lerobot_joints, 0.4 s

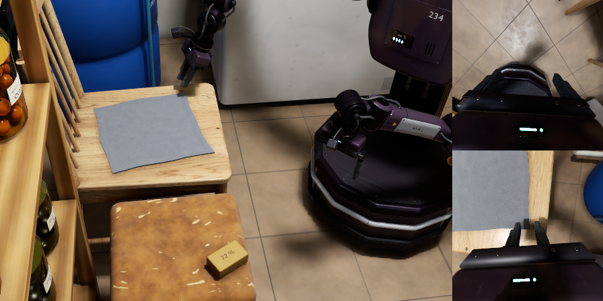R joints 28 109 -55 109 -42 -9 132, 394 -576 511, 35 -24 -91, -56 -83 0, 28. L joints 8 -5 -43 106 4 -115 40, 372 -46 462, 0 0 -100, 0 -100 0, 110. Torso joints 330. Camera 1468 343 1586, -59 -41 -70, -60 80 3
{"right_j1.pos": 27.8, "right_j2.pos": 108.9, "right_j3.pos": -54.8, "right_j4.pos": 108.8, "right_j5.pos": -41.9, "right_j6.pos": -9.1, "right_j7.pos": 131.6, "right_grip.pos": 26, "left_j1.pos": 8.0, "left_j2.pos": -5.3, "left_j3.pos": -42.9, "left_j4.pos": 105.5, "left_j5.pos": 3.7, "left_j6.pos": -115.0, "left_j7.pos": 39.8, "left_grip.pos": 100, "t1.pos": 329.7}

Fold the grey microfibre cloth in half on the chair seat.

{"right_j1.pos": 25.6, "right_j2.pos": 104.6, "right_j3.pos": -57.6, "right_j4.pos": 105.9, "right_j5.pos": -37.4, "right_j6.pos": -12.0, "right_j7.pos": 129.7, "right_grip.pos": 26, "left_j1.pos": 8.0, "left_j2.pos": -5.3, "left_j3.pos": -42.9, "left_j4.pos": 105.5, "left_j5.pos": 3.7, "left_j6.pos": -115.0, "left_j7.pos": 39.8, "left_grip.pos": 100, "t1.pos": 329.7}
